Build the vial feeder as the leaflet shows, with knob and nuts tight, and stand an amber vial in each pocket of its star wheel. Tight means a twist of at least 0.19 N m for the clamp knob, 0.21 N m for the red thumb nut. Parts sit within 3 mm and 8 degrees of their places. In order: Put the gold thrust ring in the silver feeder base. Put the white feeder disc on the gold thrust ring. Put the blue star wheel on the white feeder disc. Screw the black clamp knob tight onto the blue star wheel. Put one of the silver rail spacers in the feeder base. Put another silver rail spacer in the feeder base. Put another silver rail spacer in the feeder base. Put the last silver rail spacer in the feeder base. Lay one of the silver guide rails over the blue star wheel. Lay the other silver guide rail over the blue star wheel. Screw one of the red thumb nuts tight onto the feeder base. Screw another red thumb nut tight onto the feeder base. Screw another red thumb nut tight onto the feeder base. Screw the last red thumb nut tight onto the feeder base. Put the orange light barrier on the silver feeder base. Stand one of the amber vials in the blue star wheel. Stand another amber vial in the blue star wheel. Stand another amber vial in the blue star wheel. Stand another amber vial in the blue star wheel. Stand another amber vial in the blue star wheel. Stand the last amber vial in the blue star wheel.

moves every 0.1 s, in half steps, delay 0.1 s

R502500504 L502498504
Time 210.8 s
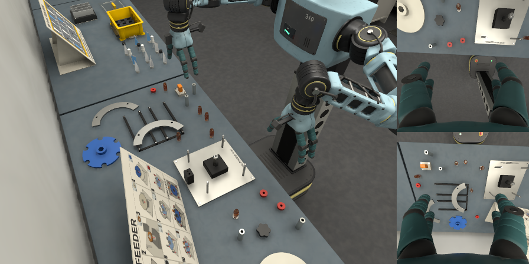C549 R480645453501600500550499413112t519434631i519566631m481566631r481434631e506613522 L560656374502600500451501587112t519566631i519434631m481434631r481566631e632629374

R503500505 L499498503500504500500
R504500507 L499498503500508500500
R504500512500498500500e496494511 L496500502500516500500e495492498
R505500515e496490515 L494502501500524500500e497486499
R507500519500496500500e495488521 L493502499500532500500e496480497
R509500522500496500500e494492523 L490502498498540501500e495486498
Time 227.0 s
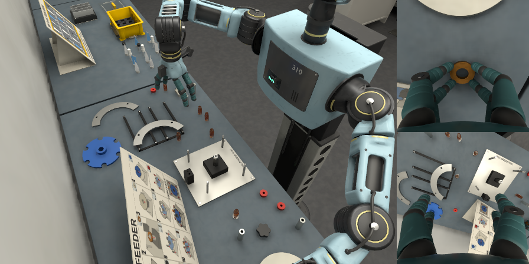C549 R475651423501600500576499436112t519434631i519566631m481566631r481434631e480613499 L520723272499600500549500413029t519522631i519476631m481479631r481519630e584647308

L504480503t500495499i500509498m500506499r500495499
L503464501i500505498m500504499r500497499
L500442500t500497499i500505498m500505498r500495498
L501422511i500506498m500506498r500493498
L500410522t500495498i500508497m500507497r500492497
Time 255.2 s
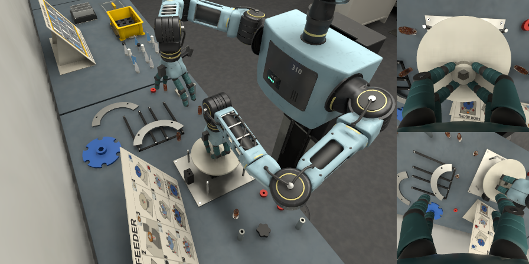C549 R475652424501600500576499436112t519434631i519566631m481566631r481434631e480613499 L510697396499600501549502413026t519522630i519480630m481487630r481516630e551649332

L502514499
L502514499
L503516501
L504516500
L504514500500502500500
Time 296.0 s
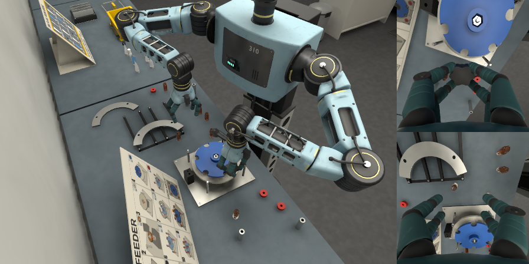C549 R481689434499600501591500542069t518457631i519543631m481543631r481457631e432628494 L522691376501600498566501575020t519516630i519480630m481482631r481516631e591642341

L479498538501452502500
L478498540501452502500
L479498542501452502500
L480498541500450500500
L480498539500450500500
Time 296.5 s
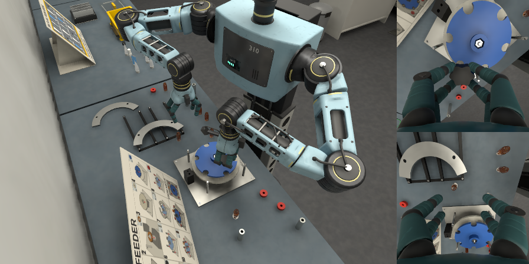C549 R481689434499600501591500542069t518457631i519543631m481543631r481457631e432628494 L517691384501600499538501592020t519516630i519480630m481482631r481516631e582645342

L480498539500450500500
L480500539500452500500e452506506
L479502538500452500500e454494503
L480506535501452502500e457494504
Re500494500 L481508534501454502500t499490496i501519492m501519492r501481492e464504509
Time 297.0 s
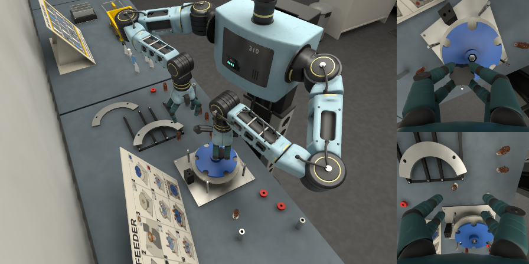C549 R481689434499600501591500542069t518457631i519543631m481543631r481457631e432628494 L513691390501600499509501600020t519516630i519480630m481482631r481516631e573648343

L484510530501458502500
L488512524500464500500
L491514518500472500500
L495514512500480500500
L499512507501488502500
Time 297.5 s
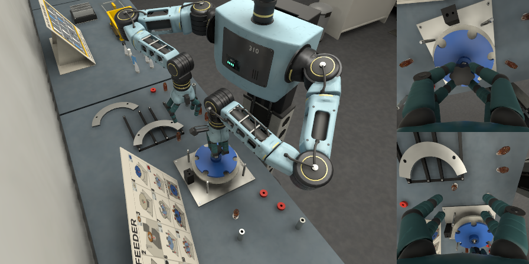C549 R481689434499600501591500542069t518457631i519543631m481543631r481457631e432627494 L510694396502600500480501598020t518517630i519481630m481482631r481516631e567650345

L500508504
hold
L503500501500498500500
L503500501
hold
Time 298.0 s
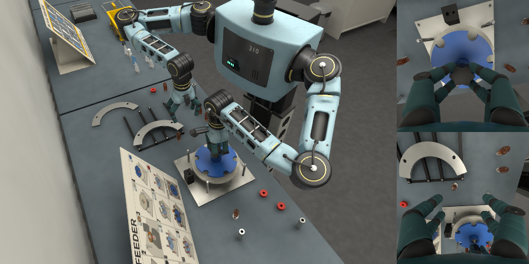C549 R481689434499600501591500542069t518457631i519543631m481543631r481457631e432627494 L509695396501600500475500597020t518517630i519481630m481482631r481516631e566651346

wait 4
L502500499
hold
hold
L503498501
hold
L503498501
hold
L503502501
L504506503
L506510504499500498500
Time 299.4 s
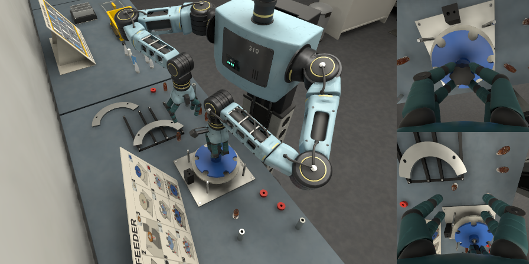C549 R481689434499600501591500542069t518457631i519543631m481543631r481457631e432627494 L510695396501600500475500597020t518517630i519481630m481482631r481516631e567651346

hold
L504508503
L503506501
L503506501
L503506501
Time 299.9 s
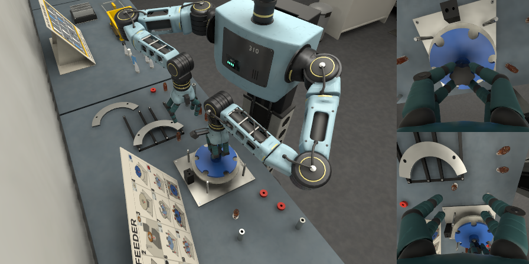C549 R481689434499600501591500542069t518457631i519543631m481543631r481457631e432627494 L510697396502600500475501597020t518517630i519481630m481482631r481516631e567652346

hold
L502504499
L500504500
L500506500
L501506502
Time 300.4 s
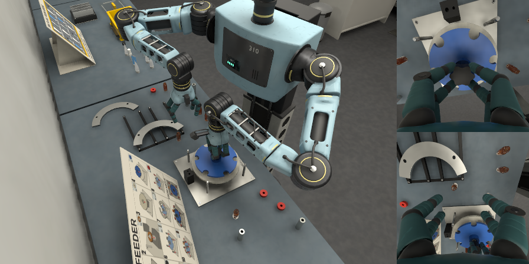C549 R481689434499600501591500542069t518457631i519543631m481543631r481457631e432627494 L510698396502600500475501597020t518517630i519481630m481482631r481516631e567652346

L503506501
L503506501
L502506499
L503500501
hold
hold
